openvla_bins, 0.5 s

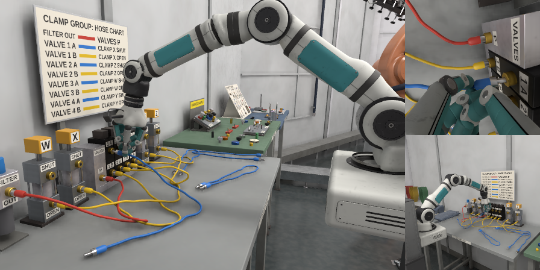R -244 51 976, -20 95 23, -9 -26 96, 14, tips 0 -10 148, -20 6 93, 15 22 146, -6 6 147, 12 4 125. Base. Camera 393, 1 -98 -22

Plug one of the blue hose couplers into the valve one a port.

126 125 128 128 128 128 0 128 128 128 128 128 128 128 128 128 128 128 128 128 128 128 128 128 128
